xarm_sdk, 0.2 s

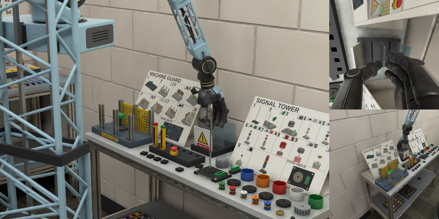R 826 -186 122, 22 -9 -97, 90 -35 24, 7, tips 0 -17 176, 30 14 178, 0 14 178, -30 13 179. Camera -1179 -1018 802, 85 45 -28, 47 -88 0
arm.set_servo_cartesian([826.0, -186.4, 122.5, 166.1, 0.2, 68.7])
arm.set_gripper_position(41)
arm.move_thumb(0.0, -17.0, 175.5)
arm.move_index(30.3, 13.8, 178.2)
arm.move_middle(0.0, 13.7, 178.1)
arm.move_ring(-30.3, 13.2, 178.5)

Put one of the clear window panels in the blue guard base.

arm.set_servo_cartesian([825.4, -186.5, 120.5, 166.0, 0.2, 68.7])
arm.set_gripper_position(0)
arm.move_thumb(0.0, -13.0, 176.5)
arm.move_index(30.3, 8.8, 178.2)
arm.move_middle(0.0, 8.7, 178.1)
arm.move_ring(-30.3, 7.2, 178.5)
